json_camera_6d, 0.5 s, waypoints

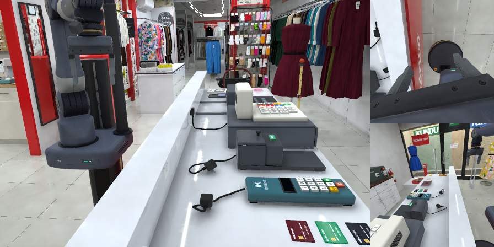R -256 -120 813, 1 98 22, -98 5 -18, 88. Camera 482, -4 -96 -29
{"arm": {"position": [-0.256, -0.120, 0.813], "rotation": [0.185, 0.211, -0.960, -0.983, 0.053, -0.177], "gripper": 0.088}}

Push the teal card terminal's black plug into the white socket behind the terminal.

{"arm": {"position": [-0.140, -0.086, 0.809], "rotation": [0.801, 0.047, -0.596, -0.597, 0.012, -0.802], "gripper": 0.057}}
